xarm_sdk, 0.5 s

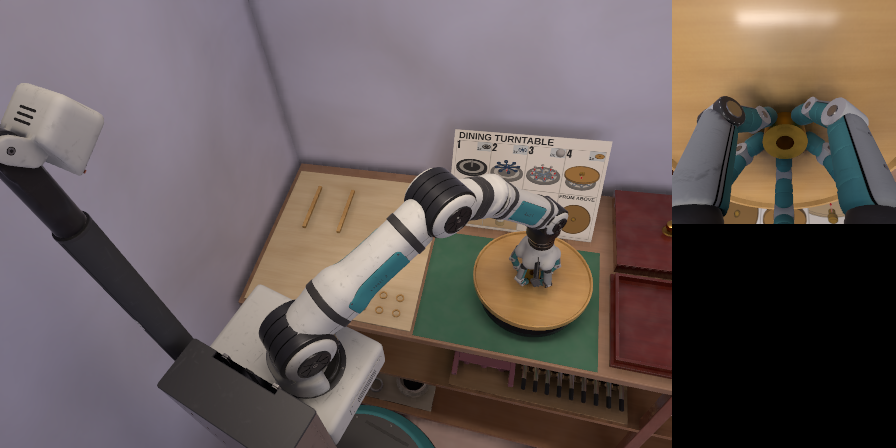R 621 -279 107, 0 1 -100, 63 78 0, 36, tips 0 -25 145, 24 -8 146, 16 21 146, -16 21 146, -24 -8 146. Base. Camera -185 -410 1352, 45 44 -78, 52 -84 -17
arm.set_servo_cartesian([621.5, -278.6, 107.3, 179.7, -0.5, 140.9])
arm.set_gripper_position(192)
arm.move_thumb(0.0, -24.7, 145.5)
arm.move_index(24.5, -8.2, 145.7)
arm.move_middle(16.0, 21.0, 146.2)
arm.move_ring(-15.6, 21.4, 146.2)
arm.move_little(-23.5, -7.5, 145.6)
base.move(0.0, 0.0, 0.0)

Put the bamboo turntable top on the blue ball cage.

arm.set_servo_cartesian([623.2, -278.1, 74.7, 179.8, -0.3, 140.9])
arm.set_gripper_position(113)
arm.move_thumb(0.0, -11.2, 138.9)
arm.move_index(4.9, -2.0, 135.1)
arm.move_middle(-1.0, 5.0, 134.2)
arm.move_ring(0.2, 5.2, 134.2)
arm.move_little(-5.2, -0.5, 135.0)
base.move(-0.1, 0.0, 0.0)
